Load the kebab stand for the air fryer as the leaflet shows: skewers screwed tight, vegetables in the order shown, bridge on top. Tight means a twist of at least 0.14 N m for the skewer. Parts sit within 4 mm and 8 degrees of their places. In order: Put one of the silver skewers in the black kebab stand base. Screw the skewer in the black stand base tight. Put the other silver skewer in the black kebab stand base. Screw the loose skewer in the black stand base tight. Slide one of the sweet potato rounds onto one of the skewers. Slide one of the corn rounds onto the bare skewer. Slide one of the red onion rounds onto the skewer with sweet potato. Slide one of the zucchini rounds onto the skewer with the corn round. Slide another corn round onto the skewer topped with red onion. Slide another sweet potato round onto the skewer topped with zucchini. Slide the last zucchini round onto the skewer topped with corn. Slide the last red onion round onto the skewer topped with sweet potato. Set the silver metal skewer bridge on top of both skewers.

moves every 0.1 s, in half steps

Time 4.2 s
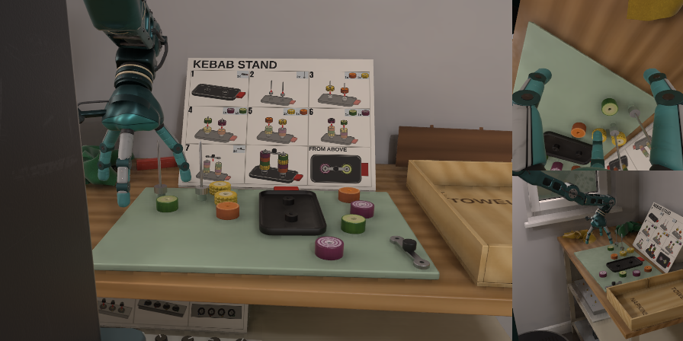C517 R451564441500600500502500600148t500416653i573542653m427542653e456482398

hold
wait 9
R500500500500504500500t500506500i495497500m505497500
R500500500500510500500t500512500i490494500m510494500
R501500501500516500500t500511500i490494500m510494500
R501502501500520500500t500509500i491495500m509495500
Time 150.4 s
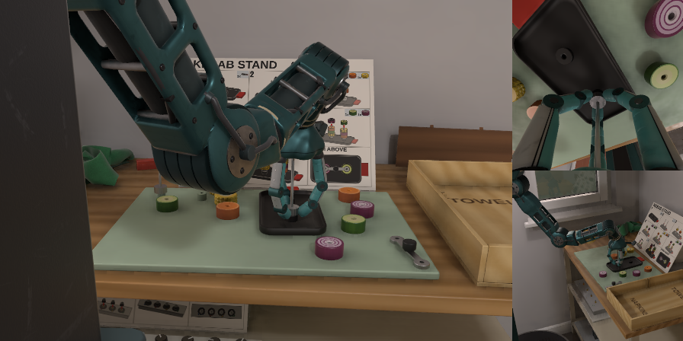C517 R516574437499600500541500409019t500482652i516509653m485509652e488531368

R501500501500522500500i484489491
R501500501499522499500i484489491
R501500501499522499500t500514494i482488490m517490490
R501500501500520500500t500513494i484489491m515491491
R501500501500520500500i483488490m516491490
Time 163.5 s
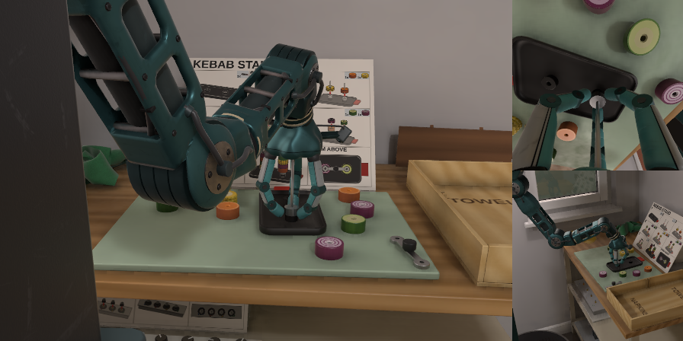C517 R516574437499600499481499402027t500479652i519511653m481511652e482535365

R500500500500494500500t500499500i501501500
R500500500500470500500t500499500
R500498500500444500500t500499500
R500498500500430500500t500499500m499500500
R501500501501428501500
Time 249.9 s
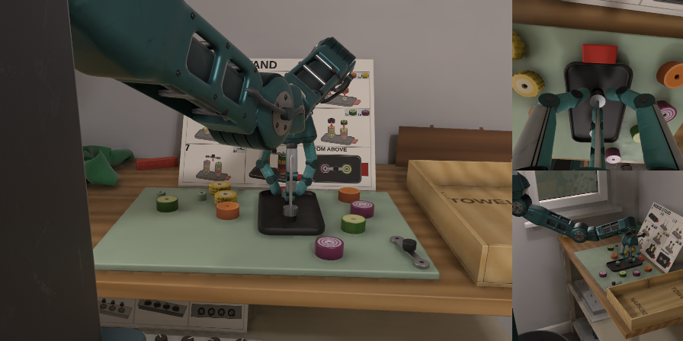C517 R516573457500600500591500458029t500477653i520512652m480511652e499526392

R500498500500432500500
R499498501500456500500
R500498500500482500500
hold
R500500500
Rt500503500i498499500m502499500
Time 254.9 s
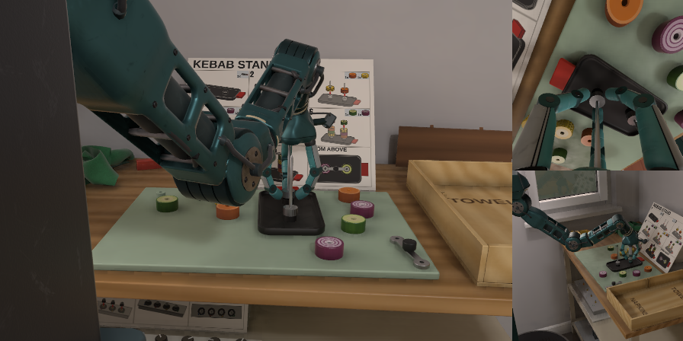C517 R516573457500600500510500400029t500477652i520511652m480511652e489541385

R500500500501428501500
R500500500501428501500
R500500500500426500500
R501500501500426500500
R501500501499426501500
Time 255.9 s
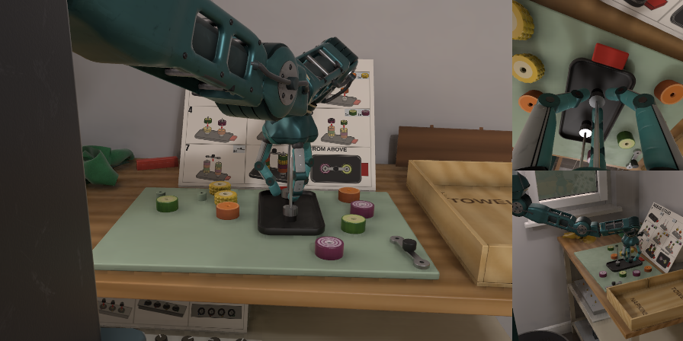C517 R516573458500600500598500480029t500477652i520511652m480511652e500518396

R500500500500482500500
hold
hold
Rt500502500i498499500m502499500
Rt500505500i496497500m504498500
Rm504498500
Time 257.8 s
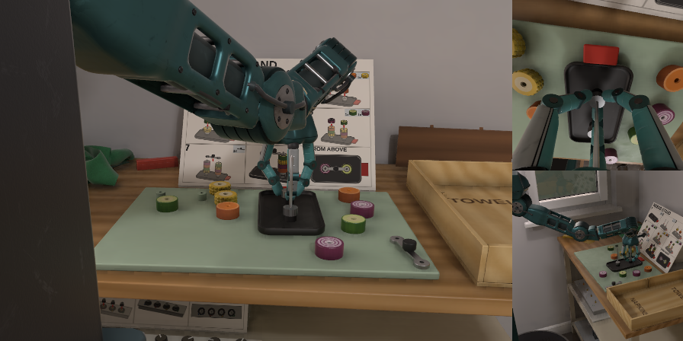C517 R516574458500600499590500456019t500482652i515508652m485509652e499525393

R499498499501556499500
R499498499501556499500
R499498499500554500500
R499498499500554500500
R500498500500554500500
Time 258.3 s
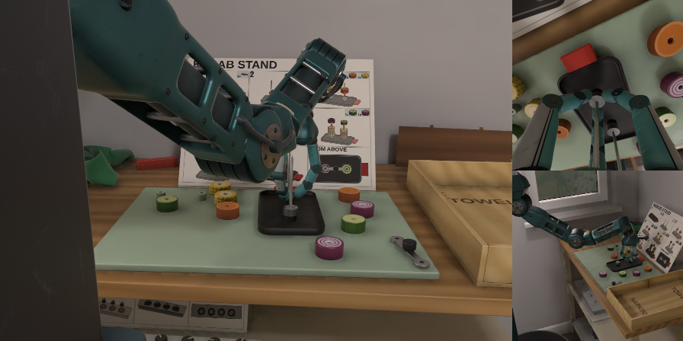C517 R516574457500600500554500416019t500481652i515508652m485509652e495536388

R500498500500556500500
R500498500500556500500
R500498500501554499500
R500498500501554499500
R500498500499556499500
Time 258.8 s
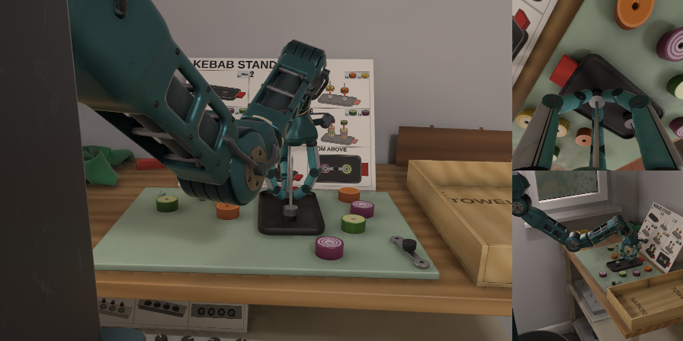C517 R516574457500600500508500400019t500481652i515508652m485509652e490541385

R500498500499552499500i480489487m521489487
R500498500500532500500
R500498500500512500500
R501498501500502500500i479489487m521489487
Ri480490488m521489488
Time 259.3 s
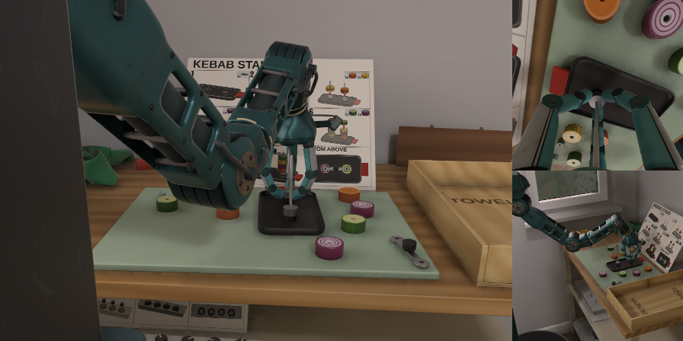C517 R516574457499600500484500401019t500482652i515508652m485509652e488542385

Rt500513494i484492491m516492491
Rt500504498i494497497m506497497
Rt500499500i501500500m499500500
R500498500t500499500
Rt500498500i501501500m499501500
Rt500498500i502501500m499501500
R500500500t500498500
Rt500499500
hold
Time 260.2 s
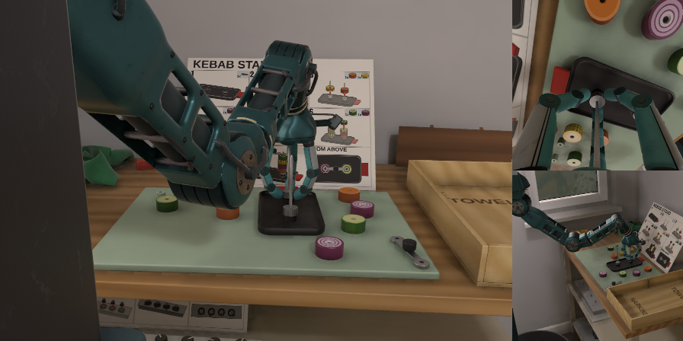C517 R516573457500600500484500401026t500478652i518510653m481511653e488542385

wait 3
R499500499500496500500m499500500
R499502499500472500500i502501500
R499502499500444500500t500499500m499501500
R500500500500430500500
R501498501500426500500
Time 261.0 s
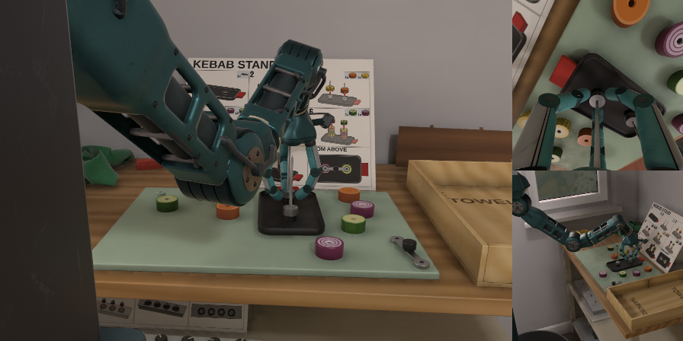C517 R516574457500600500516500401029t500477652i520511653m480511653e491541385

R501500501500426500500
R499500501500426500500
R500500500501426501500
R500500500501426501500
R500500500499428501500
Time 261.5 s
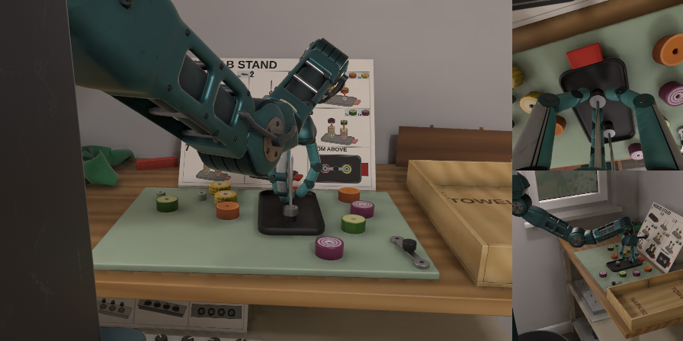C517 R516574458500600500573500432029t500477652i520512653m480511653e497532389

R501498501499428501500
R500498500500426500500
R500500500500432500500
R499500499500456500500
R500498500500482500500
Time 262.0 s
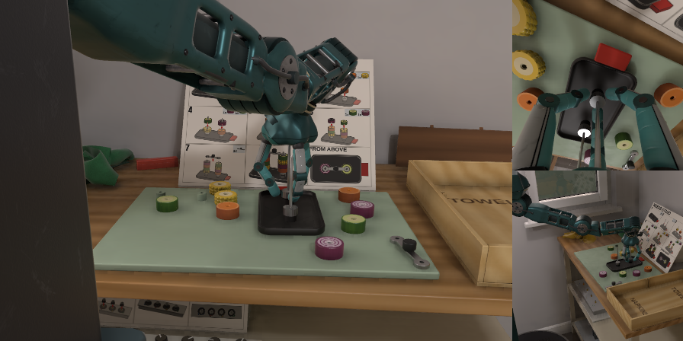C517 R516573458500600500598500482029t500477652i520512653m480511653e500515397

hold
hold
Rt500502500i497498500m503498500
Rt500505500i495497500m505497500
hold
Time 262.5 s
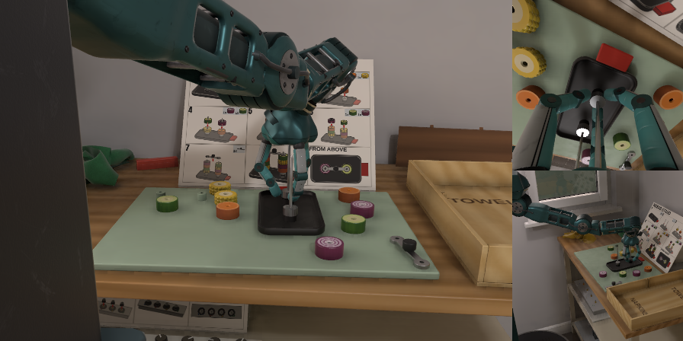C517 R516574458500600500599500484023t500480652i517510653m483510653e501515397

Rt500505500i495497500m505497500
Rt500503499i495497498m505497498
Rt500509496i487493493m513493493
Rt500515492i480488487m520488487
Rt500517491i478487486m522487486
hold
Rt500516492
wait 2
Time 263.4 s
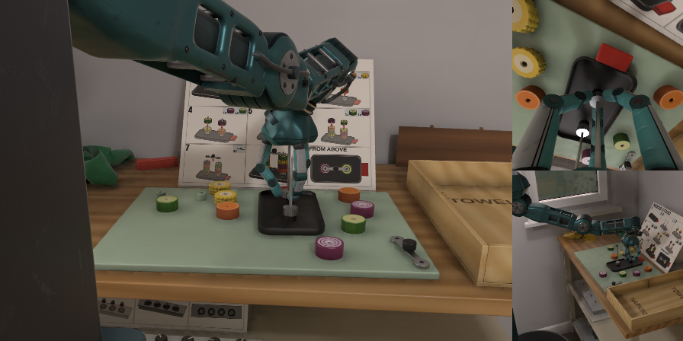C517 R516574458500600500599500484019t500482652i516509652m485509653e501515397

R500500500500522500500
R500498500500544500500
R499498499500554500500
R500498500500556500500
R500498500500556500500
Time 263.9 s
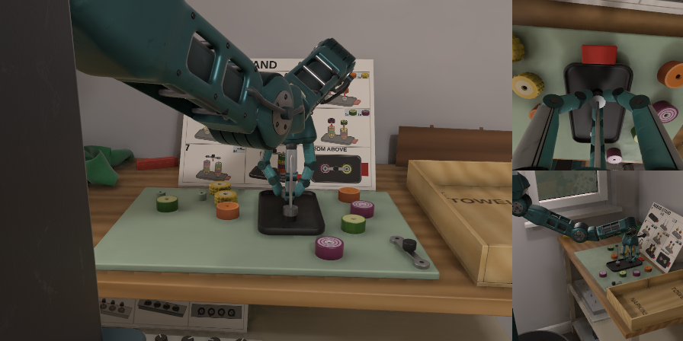C517 R516574458500600499585500447019t500482652i515509652m485509653e499526392

R500498500501554499500
R500498500501554499500
R500498500500556500500
R500498500500556500500
R500498500501554499500
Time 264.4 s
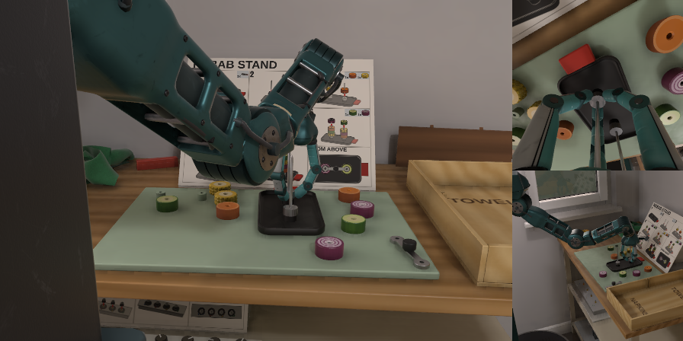C517 R516574458500600499550500413019t500482652i515509652m485509653e495535388

R500498500501554499500
R500498500500554500500
R500498500500556500500
R500498497500556500500
R500498497500554500500
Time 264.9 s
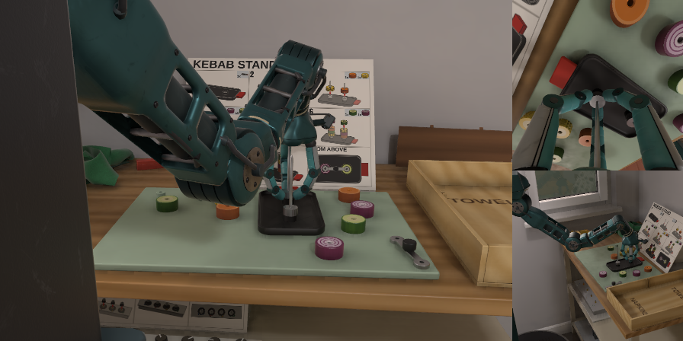C517 R516574457499600500508500400019t500482652i515509652m485509653e490541385

R500498500500550500500
R500498500501534499500
hold
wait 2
Rt500508496i489494494m511493494
Rt500499500i499500500m501500500
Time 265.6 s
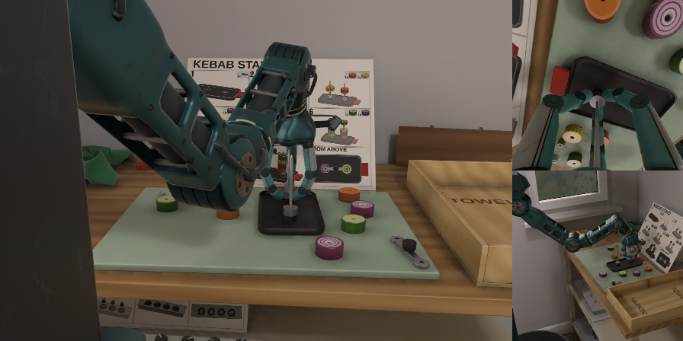C517 R516574457500600501484500401020t500482652i516509653m484509653e487543385

Ri501500500m499500500
Rt500499500i501501500m499501500
Rt500498499i501501499m499501499
Ri502501499m498501499
Rt500497500i502501500
Rt500499500
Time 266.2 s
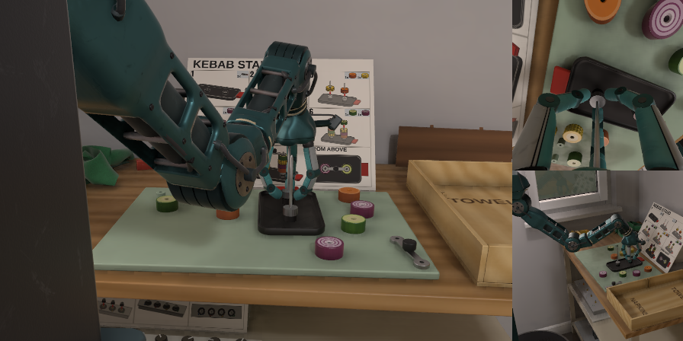C517 R516573457500600501484501401027t500478652i519511652m481511652e488543385

R500500500497484500500m498501500
R500500500497456500500t500500501i501501500
R500500500500436500500t500499501
R499500499501428501500
R499500499501426501500
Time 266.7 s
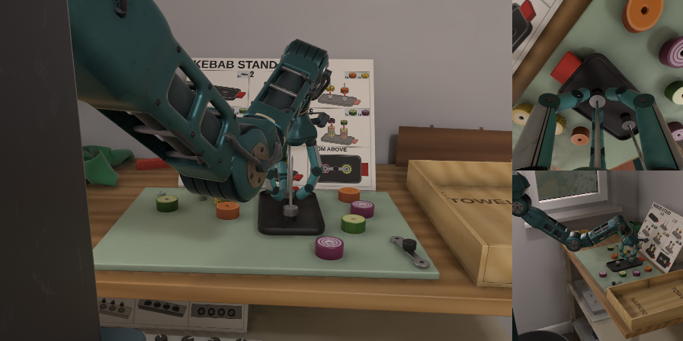C517 R516573457500600500529500404030t500477653i520512652m480512652e491540386

R500500500500426500500
R501500501500426500500
R501498501500428500500
R500498500500428500500
R500500500499426501500
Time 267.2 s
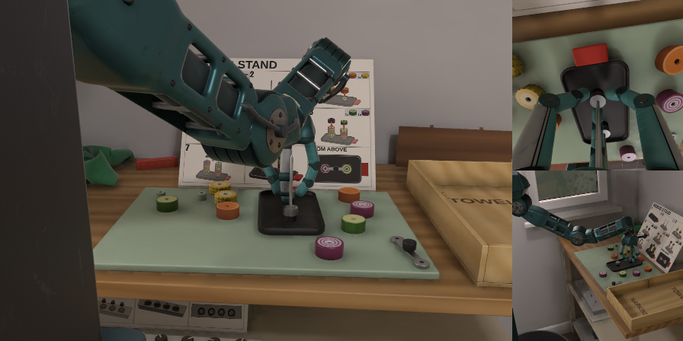C517 R516574458501600500581499441030t500477653i520512652m480512652e497531390

R500500500499426501500
R500498500500426500500
R500498500501442501500
R500498500501470501500
R500500500500492500500
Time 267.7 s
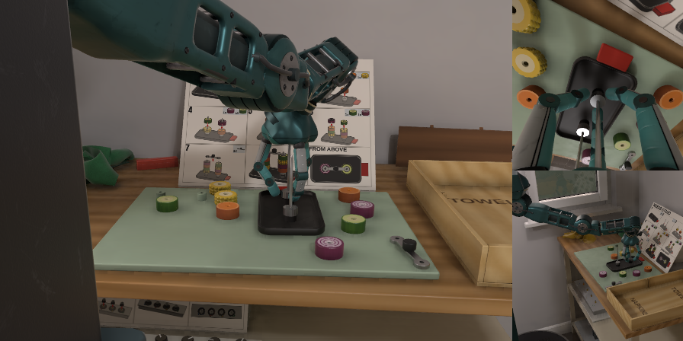C517 R516573458500600500599500484030t500477653i520512652m480512652e501515397

hold
hold
R500500500t500505500i496497500m504498500
hold
Rt500505500i496497500m504498500
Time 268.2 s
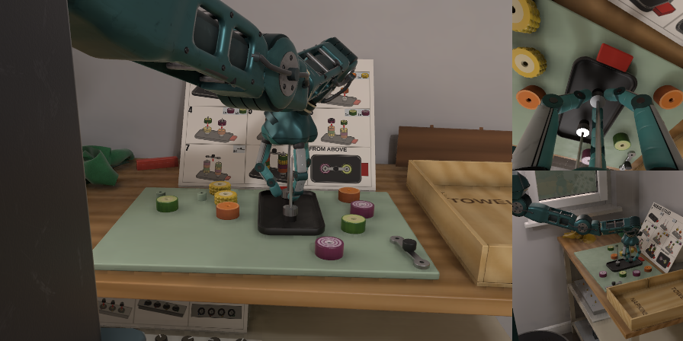C517 R516573458500600500599500484023t500481653i518510653m482510652e500515397

Rt500503500i499500500m504498500
Rt500502499i498499499m501499499
Rt500508496i490494495m509495495
Rt500513494i483490491m515492492
Rt500513494m515491492
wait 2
R500498500500522500500
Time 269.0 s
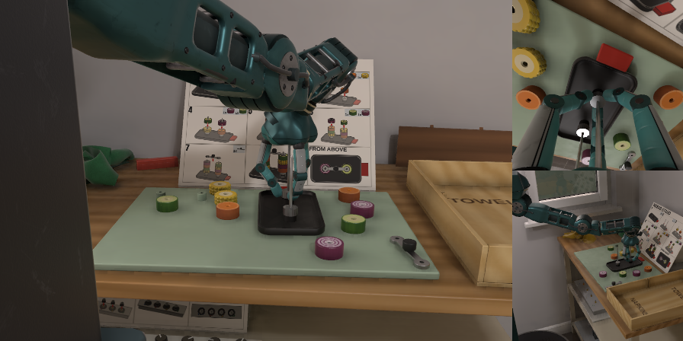C517 R516574458500600500598500483019t500482652i516509652m484509652e500515397

R500498500500544500500
R500498500500554500500
R500498500500556500500
R501498499500556500500
R500498497500556500500
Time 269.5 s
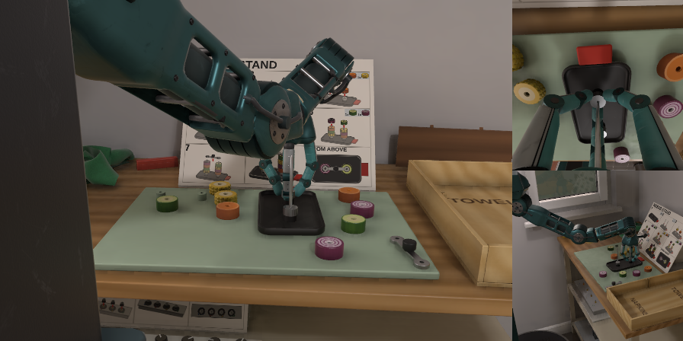C517 R516574458500600500579500439019t500482652i516509652m484509652e498528391

R500498497500554500500
R499498499500554500500t500513494i484490491
R499498499500556500500t500515492i482489489m517490490
R499498499501556499500t500516492i480488488m519489489
R499498499501554499500t500517491i479487487m520489488
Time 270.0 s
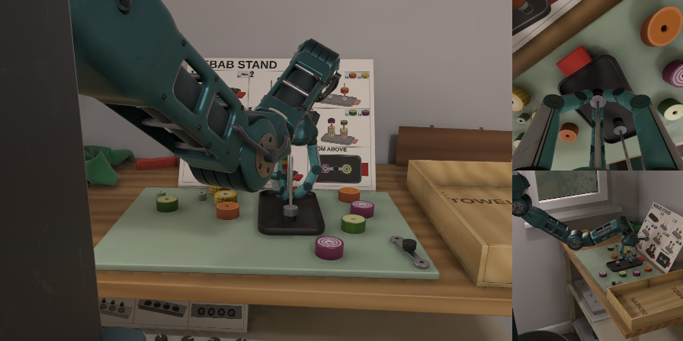C517 R516574458500600500541500409019t500483652i516509652m485509652e494537387

R499498499500554500500
R500498497500554500500
R500498497499554499500
R499498499499556499500
R499500499500552500500
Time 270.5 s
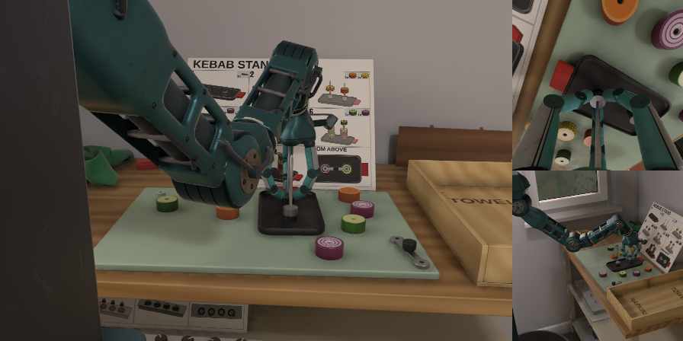C517 R516574458500600500493500400019t500483652i516509652m485509652e489542385

R500498497500534500500
hold
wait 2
Rt500509496i489493495m510494495
Rt500501500i499500500m501500500
Rt500499500i501500500m499500500
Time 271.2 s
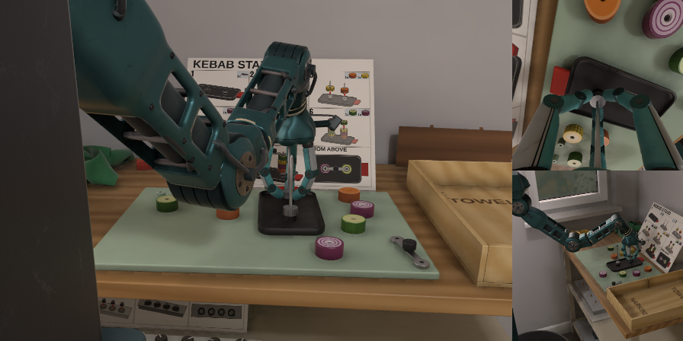C517 R516574457500600500483500401020t500482653i516509653m484509652e487542385

Rt500499500i501501500m499501500
R500500500t500499499i501501499m498501499
Rt500498499i502501499
R500500500m498501500
hold
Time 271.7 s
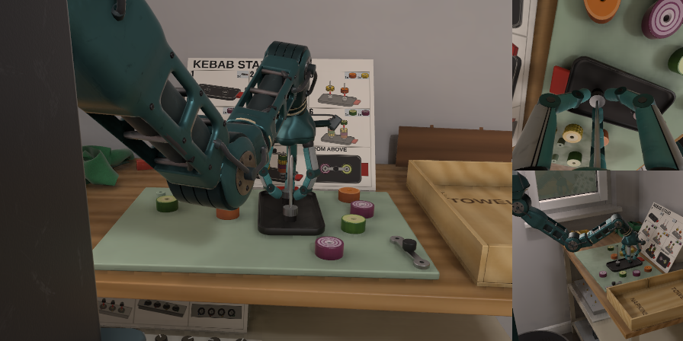C517 R516573457500600500484500401027t500478652i519511652m481511652e488542385

R500500500500484500500t500499500
R500500500500456500500i501501500
R501498499500436500500i501501501
R500500500500428500500m499501501
R500500500500426500500t500499500
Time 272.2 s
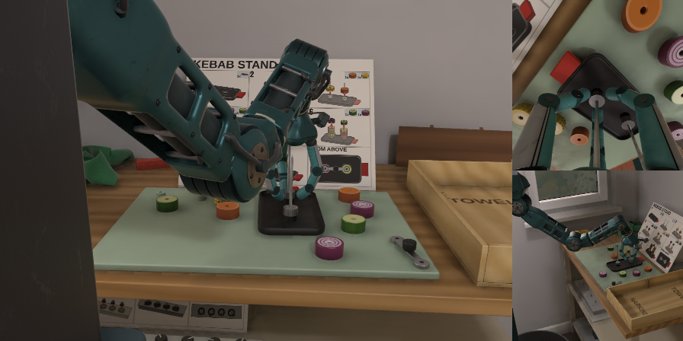C517 R516574457500600500529499404029t500477652i520512653m480511652e491540386

R499500501501426501500
R500500500501426501500
R501500499500426500500
R500498500500428500500
R500498500499428501500
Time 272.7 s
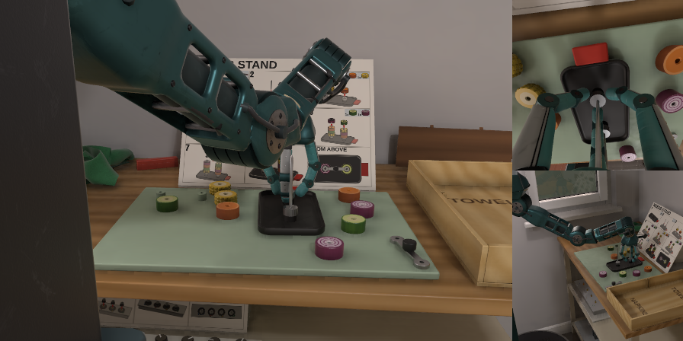C517 R516574457500600500581500441030t500477652i520512653m480512653e497531390

R500498500499426501500
R501500501500426500500
R499500501500442500500
R499498501500470500500
hold
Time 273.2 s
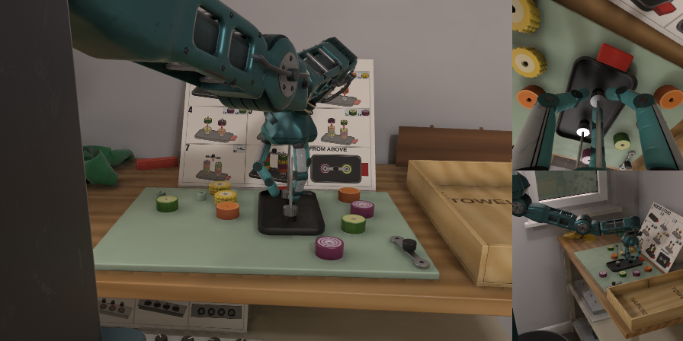C517 R515573458500600500599500484030t500477652i520512653m480512653e500515397

hold
Rt500502501i497498500m503498500
Rt500504501i495497500m505497500
Rt500505500i495497500m505497500
Rt500506500i497498500m505497500
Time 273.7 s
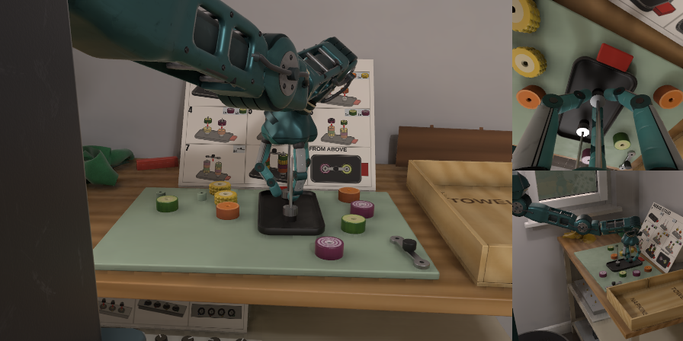C517 R516573458500600500599500484022t500481653i517510653m483510653e500515397

Rt500506499i500500499m501499499
Rt500504498i493496497m507496497
Rt500510494i484491491m515491491
Rt500516491i477487486m523487486
Rt500517491i477487485m523487485
Ri477487487
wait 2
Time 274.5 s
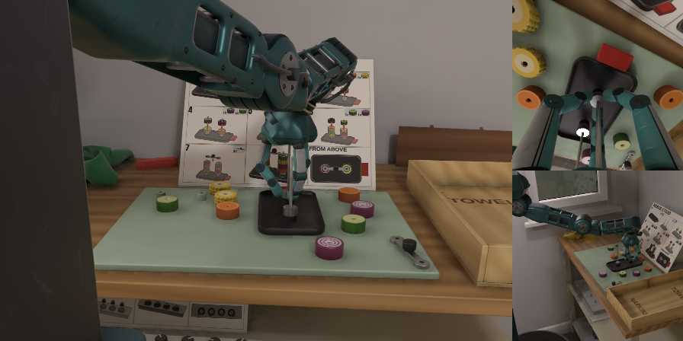C517 R516574458500600500599500484019t500483652i516509652m485509652e500515397

R500498500500522500500m522488486
R500500500500544500500
R500500500500554500500
R500500500500556500500
R500500500500556500500
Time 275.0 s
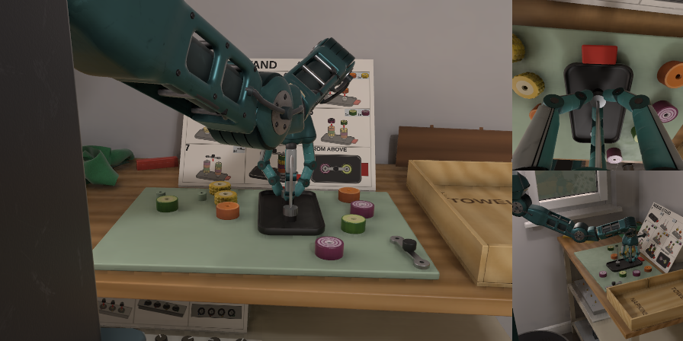C517 R516574458500600499587500451019t500483652i516509653m485509652e498526392

R501500499500556500500
R501500499500554500500
R500500497500554500500
R500500497500556500500
R500500500500556500500
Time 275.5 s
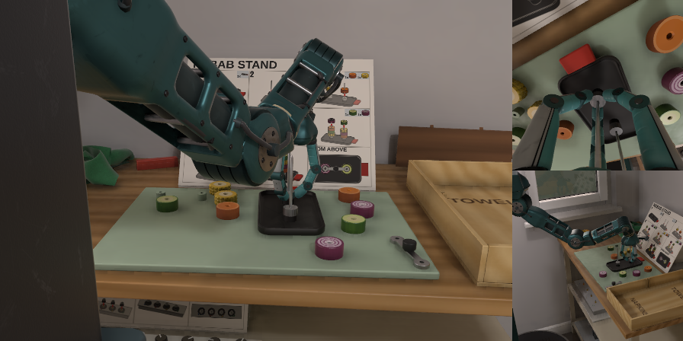C517 R516574458500600500550500413019t500483652i516509653m485509652e495536388

R500498500500554500500
R500498500501554499500
R501498499501554499500
R501498499500554500500
R501498499500556500500
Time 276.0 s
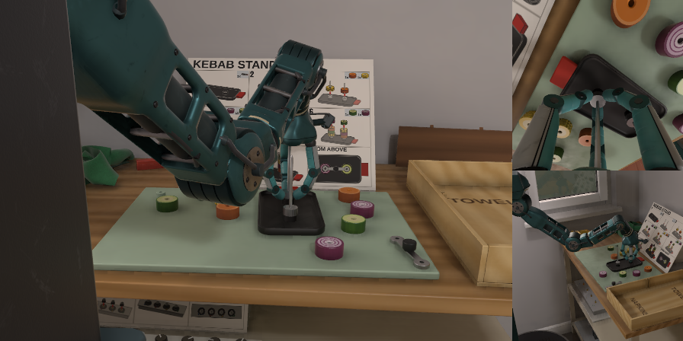C517 R516574458499600500504500400019t500483652i516509653m485509652e490541385

R500498497500552500500
R500498497500534500500
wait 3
Rt500509496i488494494m512494494
Rt500499500i499500500m501500500
Ri501500500m499500500
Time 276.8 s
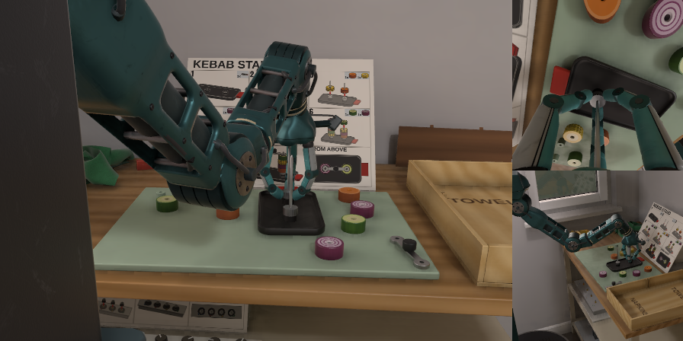C517 R516573457500600500483500401021t500481653i517510653m484509653e488542385

Rt500499500i501501500m499501500
Rt500499499i502501499m499501499
Rt500498499m498501499
Rt500498500i502501500m498501500
Rt500498500i502501500m498501500
Rt500499500m498501500
R500500503
R500500503500484500500
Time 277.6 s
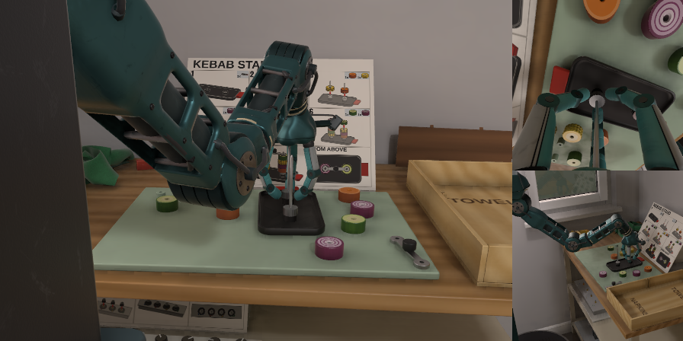C517 R516573457499600500484500401029t500477652i520511652m480512652e488542385

R499500501500456500500
R500502500500436500500
R500500500500428500500
R501500499500426500500
R500498500500426500500
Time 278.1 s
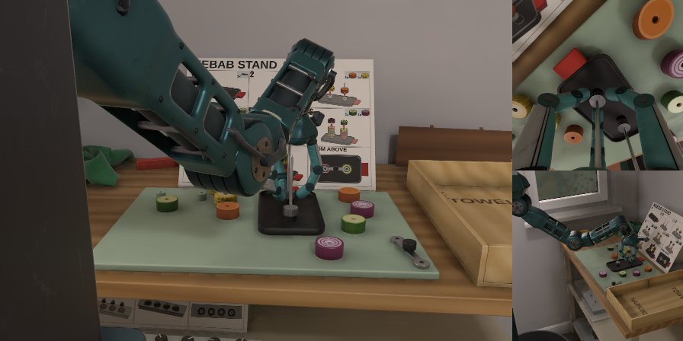C517 R516574457500600500541500409029t500477652i520511652m480512652e492538386

R500500500500426500500
R501498501501426501500
R501500501501426501500
R501498501500428500500
R500500500500428500500
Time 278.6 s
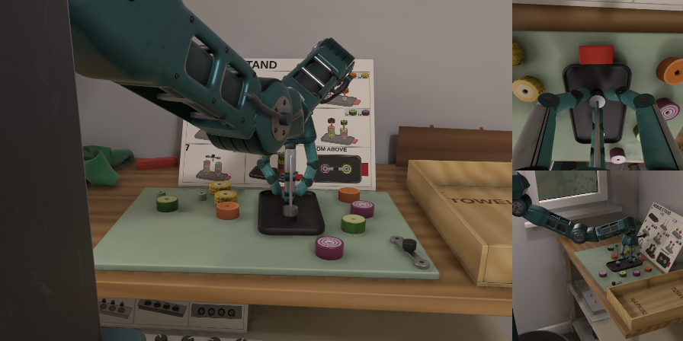C517 R516573458501600500588500453029t500477652i520511652m480512652e498527392

R500498500500426500500
R499500499499442501500
R499498501500470500500
hold
R500498500500500500500
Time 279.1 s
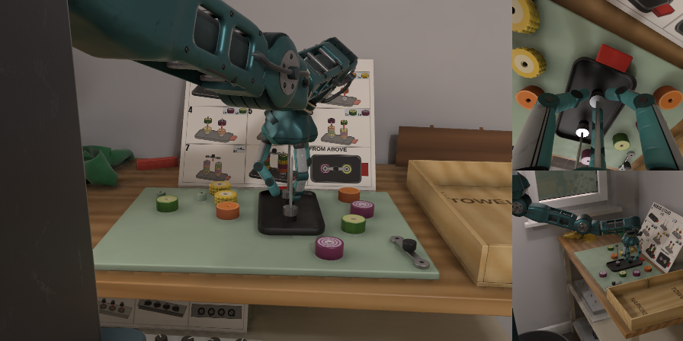C517 R516573458500600500599500484029t500477652i520511652m480512652e501515397

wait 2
Rt500504500i496498500m504498500
hold
Rt500504500i496498500m504498500
Ri496498500m504498500
Rt500502499i496498498m504498498
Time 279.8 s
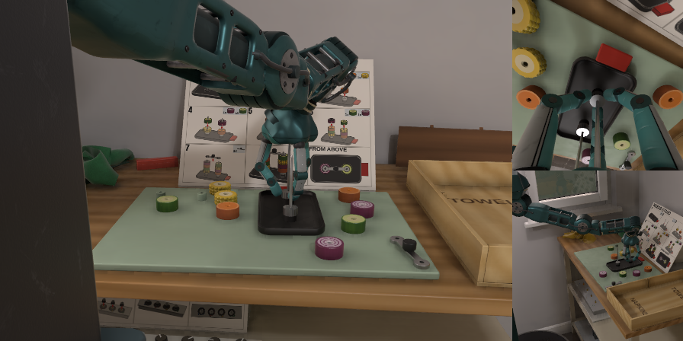C517 R516573458500600500599500484022t500480652i517510653m483510653e501514397

Rt500509496i488493493m512493493
Rt500515492i481489488m519489488
Rt500516492i480488488m520488488
hold
hold
R500500500500522500500
